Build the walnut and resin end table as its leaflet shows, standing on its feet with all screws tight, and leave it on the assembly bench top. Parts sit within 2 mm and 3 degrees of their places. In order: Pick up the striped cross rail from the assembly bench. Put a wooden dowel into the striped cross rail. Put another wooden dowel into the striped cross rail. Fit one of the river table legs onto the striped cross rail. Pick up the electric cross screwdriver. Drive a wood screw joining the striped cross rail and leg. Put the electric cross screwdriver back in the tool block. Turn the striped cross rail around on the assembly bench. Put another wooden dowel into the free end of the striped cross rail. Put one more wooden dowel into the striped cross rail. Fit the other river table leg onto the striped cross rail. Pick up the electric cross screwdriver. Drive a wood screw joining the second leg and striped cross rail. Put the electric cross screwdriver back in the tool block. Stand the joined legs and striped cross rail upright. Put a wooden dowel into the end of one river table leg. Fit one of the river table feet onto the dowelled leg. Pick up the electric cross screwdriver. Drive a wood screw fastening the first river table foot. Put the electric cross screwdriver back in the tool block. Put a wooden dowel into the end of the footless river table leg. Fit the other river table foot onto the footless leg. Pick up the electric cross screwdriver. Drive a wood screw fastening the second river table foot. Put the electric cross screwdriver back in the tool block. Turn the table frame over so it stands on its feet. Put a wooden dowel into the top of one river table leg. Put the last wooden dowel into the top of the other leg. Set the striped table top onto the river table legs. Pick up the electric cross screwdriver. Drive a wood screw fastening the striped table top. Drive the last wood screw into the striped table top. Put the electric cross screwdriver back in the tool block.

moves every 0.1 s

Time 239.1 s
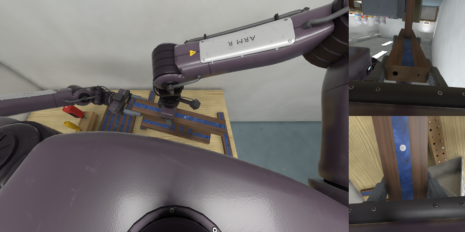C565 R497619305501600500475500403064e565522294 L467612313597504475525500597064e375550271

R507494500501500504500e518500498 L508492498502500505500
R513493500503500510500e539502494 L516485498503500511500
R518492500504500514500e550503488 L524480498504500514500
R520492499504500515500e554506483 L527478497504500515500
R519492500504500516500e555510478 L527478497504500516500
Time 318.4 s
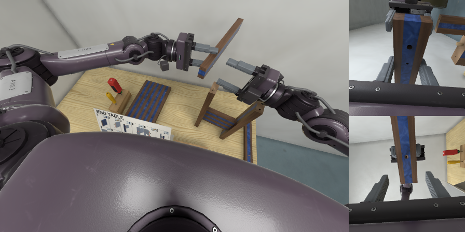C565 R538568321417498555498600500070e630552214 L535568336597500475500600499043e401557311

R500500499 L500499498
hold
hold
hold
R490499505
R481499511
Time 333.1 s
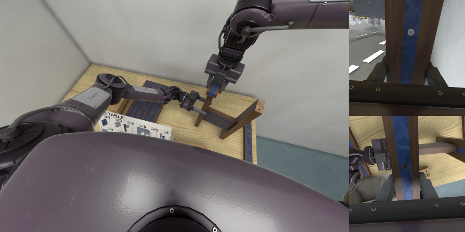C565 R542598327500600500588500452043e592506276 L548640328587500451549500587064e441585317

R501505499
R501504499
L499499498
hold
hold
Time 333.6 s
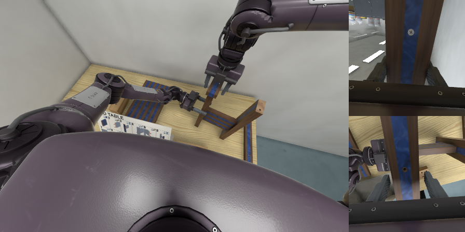C565 R542599327500600500588500452065e592506275 L547640326587500451549500587064e440584317

hold
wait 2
L500499498500501500526
hold
R500499498
hold
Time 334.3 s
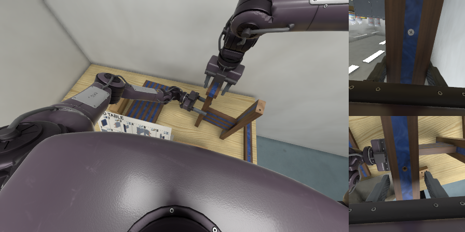C565 R542598326500600500588500452065e592506275 L547640327587500451549500587065e440585317

hold
hold
hold
hold
R500480499 L486489507
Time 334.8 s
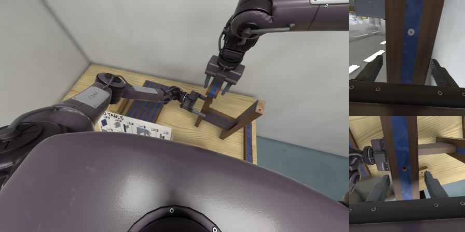C565 R542598326500600500588500452065e592506275 L547639326587499450550500587090e440585316

R501460497500500501500 L472479514501500500478
R506452489501499504500 L461473517502500500500
R514457478503497508500e527487461 L457474514504500500500
R524478468505496513500e547504450 L462482508512500500500
R530499462506495518500e560528444 L468491500519500500500
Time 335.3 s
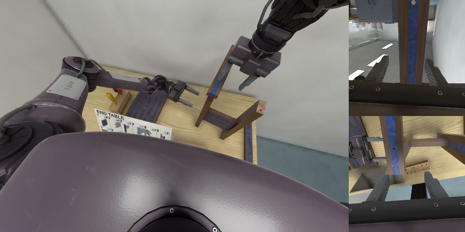C565 R550579316484599506589517457065e606501256 L527628334587506451549488586068e425571319

R533512460506494519500 L471495497522500500500
R531517460506494519500 L470497497523501500500e479466499
R527521463506494518500 L467498497523501500500e476468495
R527527467507494518500 L463498496523501500500e475469491
R529532474507495518500 L461498496524503501500e474470489
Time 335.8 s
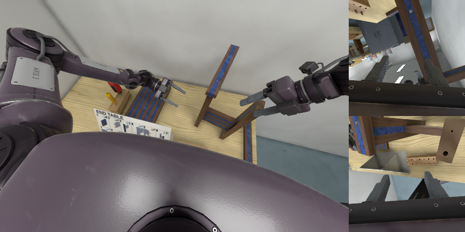C565 R566591297449585514580553471065e629533221 L508627333587527458550453573068e410551318

R532533483507495517500 L462498496525505502500e477470485
R533530491507496514500 L462497497525506502500e475474481
R528524495505497510500e497515484 L461496498525506502500e471482474
R518515497503498506500e499500495 L460496497525507502500e469489470
R507507498 L460497497525508503500e471495470
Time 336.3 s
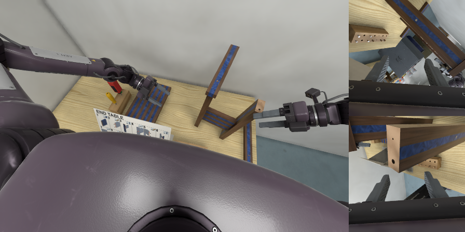C565 R580604294432571518568571482065e628550205 L486625332581548467558428537068e393539305

R500500499501500500500 L460497497524509504500e474498470
L460496497523510505500e477502470
R499499499500500500500 L461496496522511505500e481506471
L465497497520510505500e481511472
L470497498517509504500e486514476
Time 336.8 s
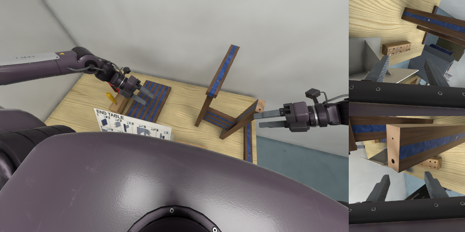C565 R580604294432571518568571482065e628550205 L467623330572566478567426495068e380542287

L476498498514507504500
R500499500 L483498499509505503500
L491499499504502501500
hold
hold
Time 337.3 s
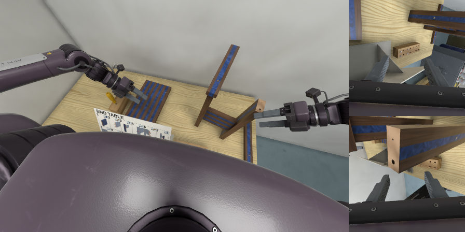C565 R580604294432571518568571482065e628550206 L461623330569570482568429483068e377546280

hold
hold
hold
R500496498e501495502 L500496499e501495503
R500490499e501488502 L500489499e501489503
R500483499e501481502 L499482499e501481503
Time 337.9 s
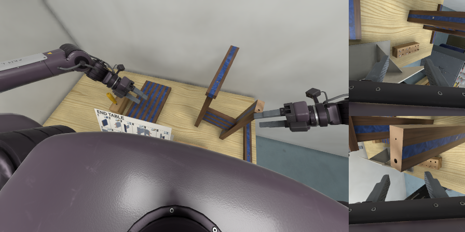C565 R580604294432571518568571482065e628550205 L461623330569570482568429483068e377546280

R500477498e501477502 L499477499e501477502
R499472498e501475502 L500472499e501476501
R499473498e501475502 L500472498e501477501
R500474499e501476503 L500474499e501477502
R500477499e501477503 L500478499e501476503
